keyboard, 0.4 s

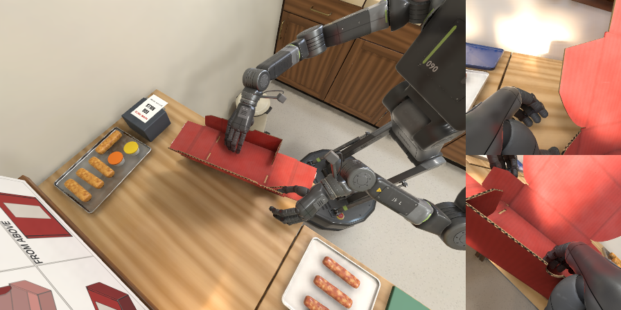R 27 674 426, -10 97 -20, -38 -23 -90, 85, tips 15 -3 124, 21 96 125, 4 97 125, -12 98 121, -28 98 106. L 129 627 186, -72 64 27, 40 6 91, 46, tips 15 -16 124, 21 -77 126, 4 -77 126, -12 -78 122, -28 -80 109. Base. Camera 1539, -1 88 48, 100 1 0

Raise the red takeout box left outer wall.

R> x15 L> a8 r2 w43 i10 l4
